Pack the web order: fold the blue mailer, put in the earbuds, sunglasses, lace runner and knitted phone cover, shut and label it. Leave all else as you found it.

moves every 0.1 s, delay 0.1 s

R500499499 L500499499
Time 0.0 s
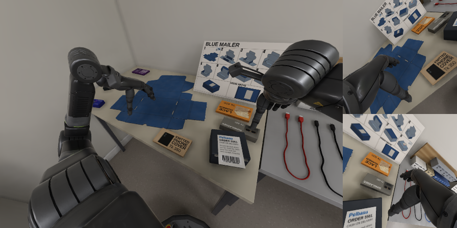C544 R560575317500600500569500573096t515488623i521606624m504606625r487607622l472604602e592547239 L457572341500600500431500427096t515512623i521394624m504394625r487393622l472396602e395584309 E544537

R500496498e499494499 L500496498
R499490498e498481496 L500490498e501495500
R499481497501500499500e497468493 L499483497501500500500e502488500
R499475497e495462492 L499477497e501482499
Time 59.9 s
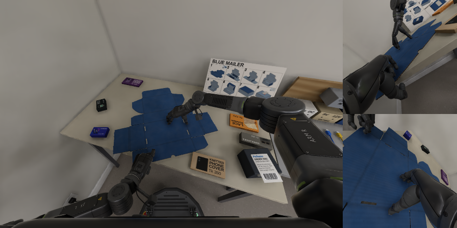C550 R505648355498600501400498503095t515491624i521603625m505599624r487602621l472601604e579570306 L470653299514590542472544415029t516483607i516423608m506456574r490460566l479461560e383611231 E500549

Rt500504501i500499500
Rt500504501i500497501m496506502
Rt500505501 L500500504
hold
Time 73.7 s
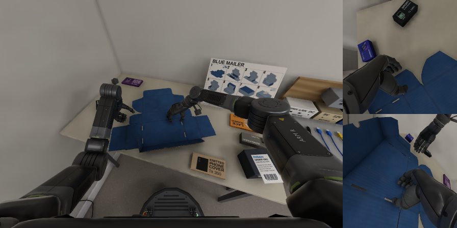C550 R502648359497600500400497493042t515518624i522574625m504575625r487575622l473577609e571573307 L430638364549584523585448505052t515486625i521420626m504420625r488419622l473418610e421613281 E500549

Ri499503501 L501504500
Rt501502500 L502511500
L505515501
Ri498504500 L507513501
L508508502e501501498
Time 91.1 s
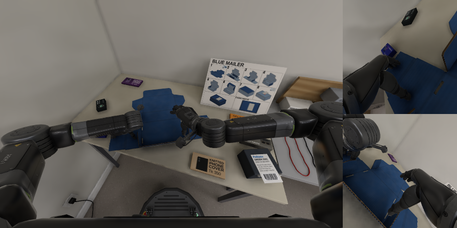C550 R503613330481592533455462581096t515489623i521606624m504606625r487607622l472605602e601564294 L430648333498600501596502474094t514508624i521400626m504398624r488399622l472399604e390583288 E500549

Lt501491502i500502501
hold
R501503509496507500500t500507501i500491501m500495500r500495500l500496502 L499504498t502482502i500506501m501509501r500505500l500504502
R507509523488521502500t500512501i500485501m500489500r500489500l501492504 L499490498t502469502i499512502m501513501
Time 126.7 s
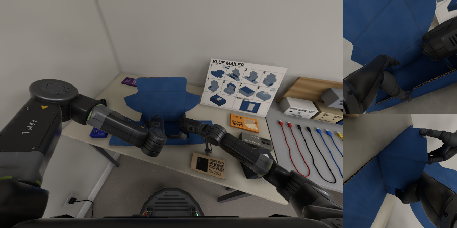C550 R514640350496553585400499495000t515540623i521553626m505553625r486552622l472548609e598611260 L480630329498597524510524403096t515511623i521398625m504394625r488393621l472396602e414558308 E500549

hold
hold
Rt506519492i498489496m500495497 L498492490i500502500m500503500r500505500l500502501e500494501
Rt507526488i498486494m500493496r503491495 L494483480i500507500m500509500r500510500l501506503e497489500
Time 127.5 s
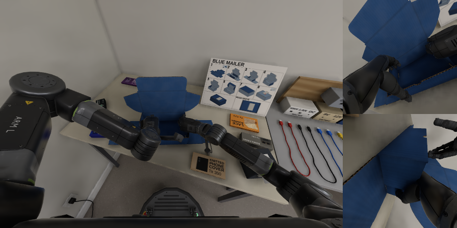C550 R514640350496553585400499495000t515540623i521553626m504553625r488552622l472548609e598611260 L475620323498597524510524404090t515512623i521408626m504406625r488407621l473403606e408550306 E500549

L470505500492483494500t500484504i500504501m500501500r500501500l500506502e474504486
L470506501492482494500t500497501i500504500m500504500r500502500l500501500e475501486
L471506501492482494500t500496500i500502500m500505500l499502500
L471507500492482493500t500495499i500501500m500504500
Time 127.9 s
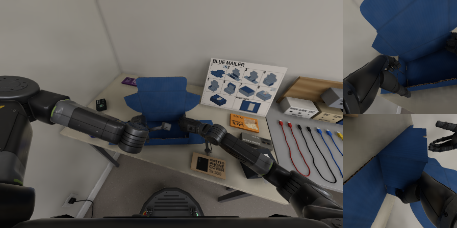C550 R515640350496553585400499495000t515541623i521553626m504553625r488552622l472548609e598611260 L463620322501599515532514406076t515502626i521413626m504411625r488412621l473412610e397550300 E500549

L470506500493482493500t500492499i500501500
L469506501493482493500t500492499
L470506500493483493500t500499500m500502500e475501478
L471506500494483492500t500487500i500508499m500505499e476500477
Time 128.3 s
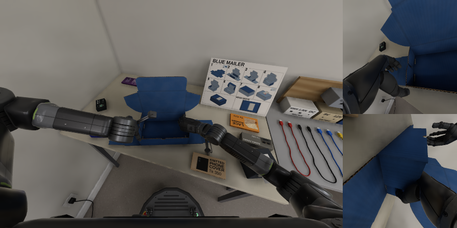C550 R515640350496553585400499496000t515541623i521553626m504553625r488552622l472548609e598611260 L451622322509599505556500417067t515496625i521414626m504414626r488414621l473416611e386552292 E500549

L470506500494482492500t499500500i500499500m500500499e475500475
L470507499494482492500t500489500i500503500m500501500e478502475
L470506499496483492500t500503500i500496500m500497501l499496499e478501473
L470507499496483491500
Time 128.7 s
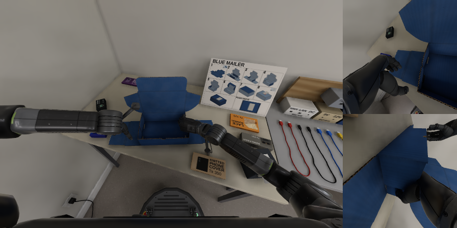C550 R515640350496553585400499496000t515541623i521553626m504553625r488552622l472548609e598611260 L439625322520598500573486434059t515490625i521416626m504416625r488414621l473416611e376553283 E500549

L470507499497482490500t500505499m500498500l499496499
L470506499497482490500l500497499
L470506499497482491500l500497499
L471506499497483491500
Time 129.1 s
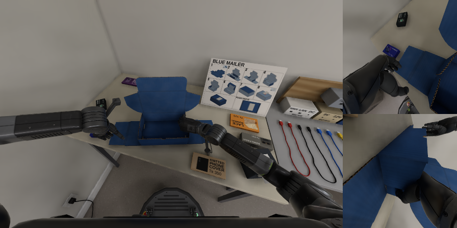C550 R515640350496553585400499496000t515541623i521553626m504553625r488552622l472548609e598611260 L427628321533594502585472455062t515492624i521415625m504414625r488414621l472412610e368554270 E500549

L471507498498483491500
L473506499498484491500
L482504499499489494500
hold
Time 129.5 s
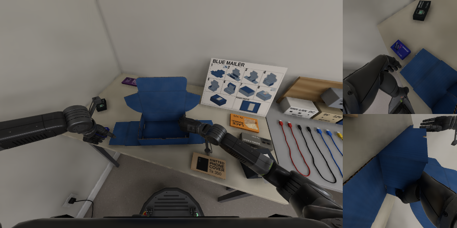C550 R515640350496553585400500496000t515541623i521553626m504553625r488552622l472548609e598611260 L415631321544589509588459477063t515492624i521415625m504414625r488414621l473411609e363555259 E500549

hold
hold
hold
hold
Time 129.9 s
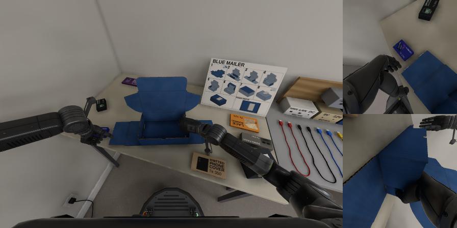C550 R515640350496553585400499496000t515541623i521553626m504553625r488552622l472548609e598611260 L413632321545588510588457481063t515492624i521415625m504414625r488414621l473411609e362555257 E500549

L502499501
hold
Rt507526487i499486494r500494497
L502499500
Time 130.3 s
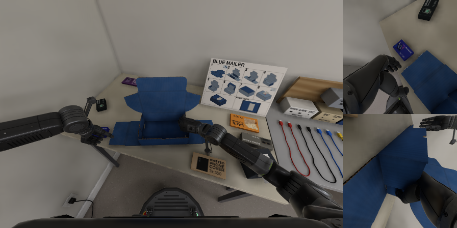C550 R515640350496553585400500496000t515541623i521553626m504553625r488552622l472548609e598611260 L414631321545589510588457481063t515492624i521415625m504414625r488414621l473411609e362555258 E500549

hold
hold
Rr502492496
L501503501
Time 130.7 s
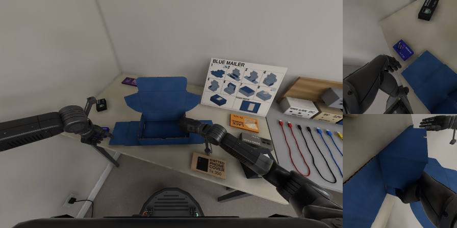C550 R515640350496553585400500496000t515541623i520553626m504553625r487552622l472548609e598611260 L414631321545589510588457481063t515492624i521415625m504414625r488414621l473411609e362555258 E500549

L502511501
Rm501492496r501493496 L502517502
L502518502e503503508
L502518502e503502508
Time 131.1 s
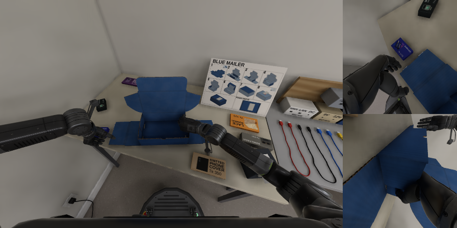C550 R515640350496553585400500496000t515541623i520553626m504553625r488552622l472548609e598611260 L414636321545589510588457481063t515492624i521415625m504414625r488414621l473411609e363556259 E500549

L502518502
L505515501
Rr501494497 L512507501
L517500501
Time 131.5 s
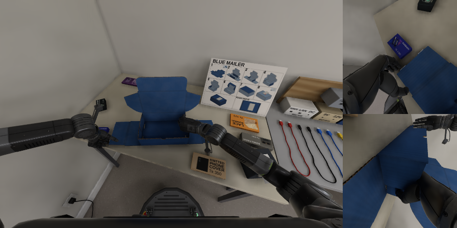C550 R515640350496553585400500496000t515541623i520553626m505553625r488552622l472548609e598611260 L415643322546588510588457481063t515492624i521415625m504414625r488414621l473411609e364557262 E500549

L520498501
L521492501i500504500
L521480501i500507500m500501500
Rr500496498 L522469503502502497500i501508500m500504500
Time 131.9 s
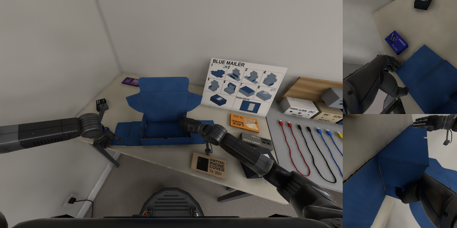C550 R515640350497552585400500496000t516541623i520554626m505552625r489551621l472548609e598611260 L422641322544589510589458481068t515492624i521412625m503408625r488414621l473411609e367558267 E500549

L522463506506502493500i500502500m501512500
L524462509508503491500i500499500m503517499
L524464511508502491500m501507499e498488498
L527467513506502493500m500499500e504489509
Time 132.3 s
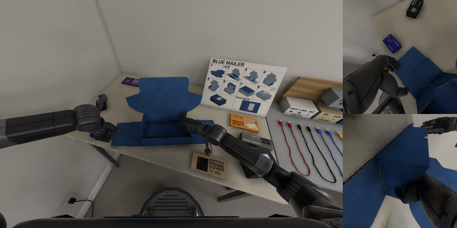C550 R515640350497552585400500496000t516541623i520554626m505552625r488551621l472548609e598611260 L430627325552584516585453475061t515492624i521415625m504417625r488414621l473411609e366556267 E500549

L530470516
L534475518
L536479519
L538483519
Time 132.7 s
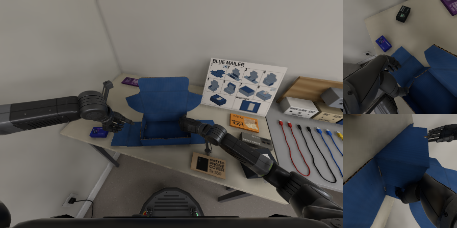C550 R515640350497552585400500496000t516541623i520554626m505552625r488551621l472548609e598611260 L443615331556581519582450473063t515492624i521415625m504415625r488414621l473411609e370552274 E500549

L540487519
L541493518e532496535
L542500517e536498534
L540510513e533503529
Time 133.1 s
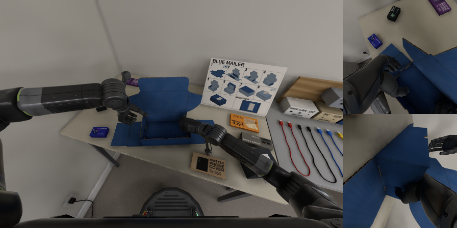C550 R515640350497552585400500496000t516541623i520554626m505552625r488551621l472548609e598612260 L459611338556581518582450473063t515492624i521415625m504415625r488414621l473411609e382550289 E500549

Rr500497499 L536521507
L526523503
L513514501
L496495501501500499500
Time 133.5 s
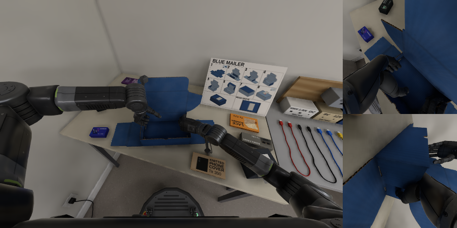C550 R515640350497552585400500496000t516541623i520554626m505552625r487551621l472548609e597611259 L472619341556581518582450473063t515492624i521415625m504415625r488414621l473411609e394553299 E500549

L480474501501500498500
L467462501500501497500
L460463501499501497500
L455473500499502496500e463488465
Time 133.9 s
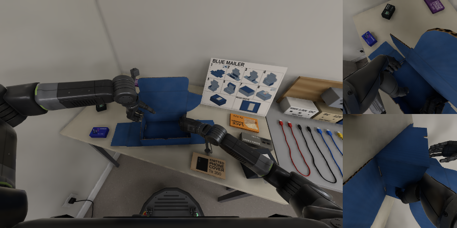C550 R515640350497552585400500496000t516541623i520554626m505552625r487551621l472548609e598611259 L463608342558579518580448472063t515492624i521415625m504415625r488414621l473411609e388550294 E500549

L450485500499502495500e463494460
L446494498499502494500
L445498498499502494500
Rt505526487m500492495 L445499498499502495500
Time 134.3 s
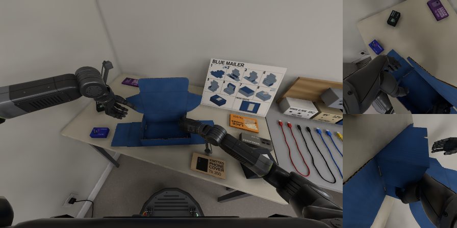C550 R515640350497552585400500496000t516541623i520554626m505552625r487551621l472548609e598612260 L443603341564575516576441471063t515492624i521414625m504415625r488414621l473411609e373548279 E500549

L446499498500502495500
L457499499500501496500
L478499499
hold
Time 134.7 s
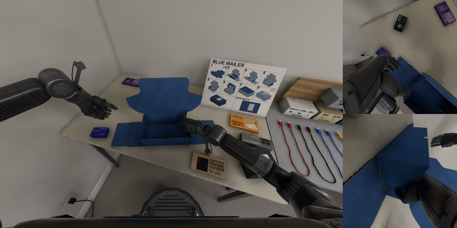C550 R515640351497552585400500496000t515541623i520554626m504552624r487551621l472548609e598612260 L424603341569571514571436469063t515492624i521414625m504415625r488414621l473411609e364550262 E500549

L502500501
hold
hold
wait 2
L500500501
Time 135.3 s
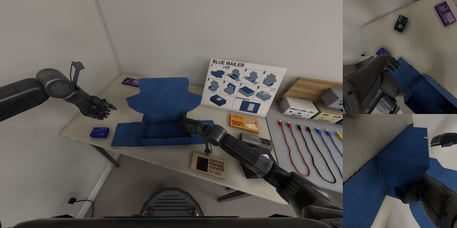C550 R515640351497552585400500496000t515541623i520554626m504552624r487551621l472548609e598612260 L423603341569571514571437469063t515492624i521414625m504415625r488414621l473411609e363551261 E500549

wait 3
R501506498 L498508495497497502500
R502506498 L495518490494494504500
R502506498 L494524486493492505500
R503506499 L494524487493491505500
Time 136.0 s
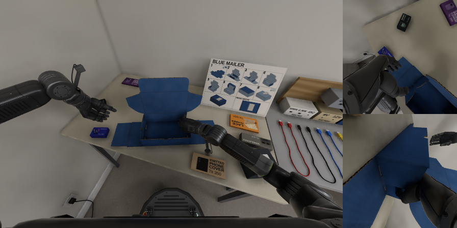C550 R515640350497552585400500496000t515541623i520554626m504552624r487551621l472548609e598611260 L422607339567573514574437475063t515492624i521414625m504415625r488414621l473411609e363551261 E500549

R504506499 L494523487492491505500
R504506499 L494523487492492505500e502500505
R504506499 L495523487492492505500
R505506499 L495523488493492505500
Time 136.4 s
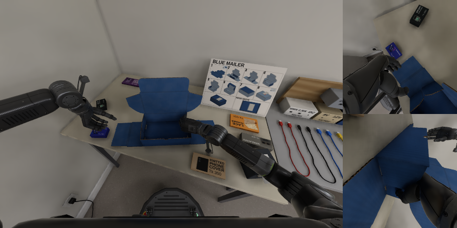C550 R516640350496552585400500496000t515542623i520554626m504553625r487551621l472548609e599611260 L419617333560579514580441491063t515492624i521414625m504415625r488414621l473411609e364552262 E500549

R506506499 L495523487492492505500
L494523487492492505500
R505506499t504525487 L494523487492492505500
R505506499 L495522488493492504500
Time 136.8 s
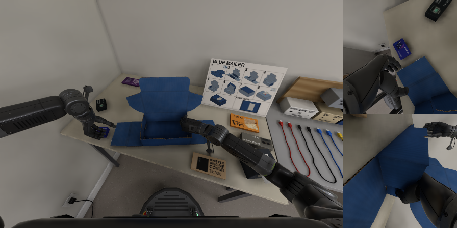C550 R517640350496552585400500496000t515541623i520554626m504553625r487552621l472548609e600610260 L416626327553584511584446506063t515492624i521414625m504415625r488414621l473411609e365554264 E500549

R505506499 L497514493
L499505498498498501500
hold
hold
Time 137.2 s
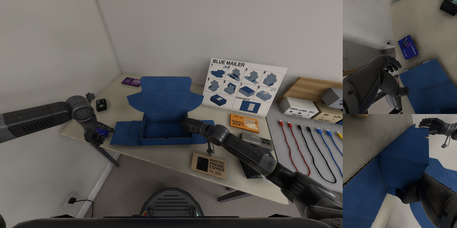C550 R518640350496552585400500496000t515541623i520554626m504553625r487552621l472548609e601610259 L414633324549586510585450516063t515492624i521414625m504415625r488414621l473411609e366555266 E500549

hold
L501499500
L502499500
hold
hold
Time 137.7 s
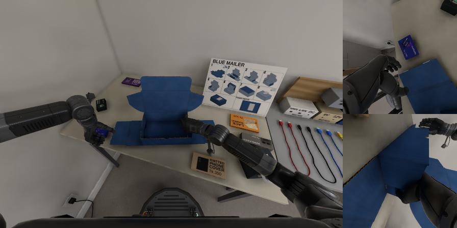C550 R518640350496552585400499496000t515541623i520554626m504553625r487552621l472548609e601610259 L414633324549587509585450516063t515492624i521414625m504415625r488414621l473411609e366555266 E500549

L501498500
hold
L501499500
L501501500
L501506500
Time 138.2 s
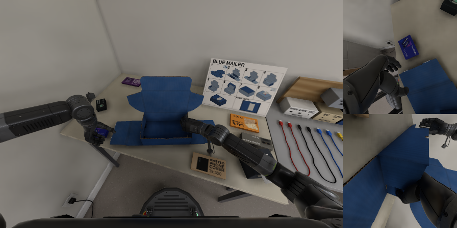C550 R518640350496552585400499496000t515541623i520554626m504553625r487552621l472548609e601610259 L414633324549587509585450516063t515492624i521414625m504415625r488414621l473411609e366555266 E500549

L502512500
L502516500
L502517500
L502517501
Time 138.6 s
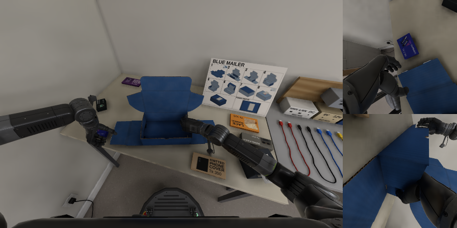C550 R518640350496552585400500496000t515541623i520554626m504553625r487552621l472548609e601610259 L414637324549587509585450516063t515492624i521414625m504415625r488414621l473411609e366557267 E500549

L502515501
L502509500
L503503500
L508500501
